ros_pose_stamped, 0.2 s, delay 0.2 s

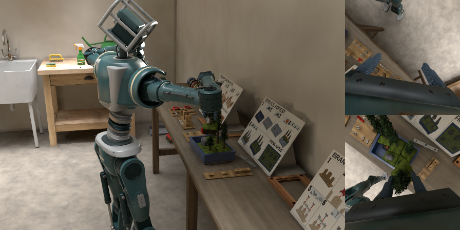R 358 -245 257, 25 14 -96, 50 -87 1, 44. L 269 329 314, 0 0 -100, -29 96 0, 110. Base. Camera -702 -1619 877, 49 80 -34, 85 -52 0
right_pose: {position: {x: 0.3580, y: -0.2452, z: 0.2573}, orientation: {x: -0.956, y: -0.256, z: -0.142, w: 0.035}}
right_gripper: {position: 0.0435}
left_pose: {position: {x: 0.2693, y: 0.3288, z: 0.3145}, orientation: {x: -0.147, y: 0.989, z: 0.001, w: 0.001}}
left_gripper: {position: 0.1100}
base: {forward: 0.0000, left: 0.0000, turn_left: 0.000}

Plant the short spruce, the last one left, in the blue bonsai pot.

right_pose: {position: {x: 0.3518, y: -0.1910, z: 0.2746}, orientation: {x: -0.984, y: -0.100, z: -0.145, w: 0.013}}
right_gripper: {position: 0.0341}
left_pose: {position: {x: 0.2692, y: 0.3288, z: 0.3145}, orientation: {x: -0.147, y: 0.989, z: 0.001, w: 0.001}}
